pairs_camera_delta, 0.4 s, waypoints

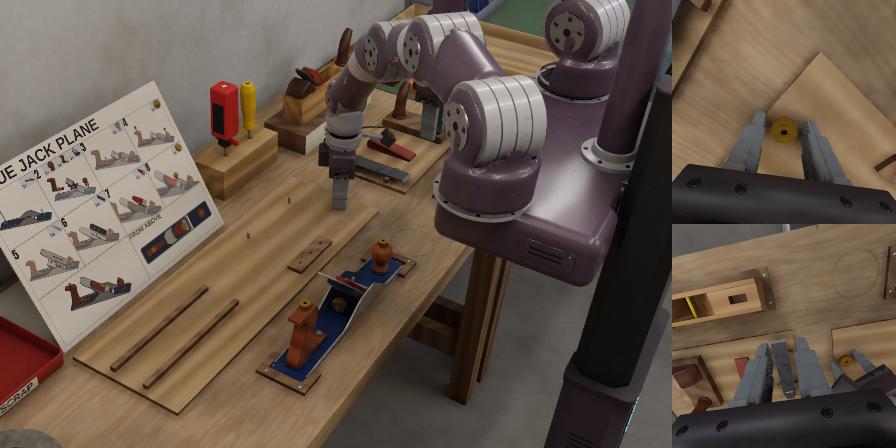R 188 -185 1654, -5 80 59, -51 49 -71, 28. L 7 -55 1704, -5 80 59, -1 59 -80, 42. Base. Camera 1836, 5 -80 -59

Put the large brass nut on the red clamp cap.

R: position x=+0 y=+0 z=+0 | L: position x=+0 y=-5 z=-3 rotation rx=-0.1 ry=+0.0 rz=+0.0 grip=-19 | base forward=+0 left=+0 turn_left=+0.0
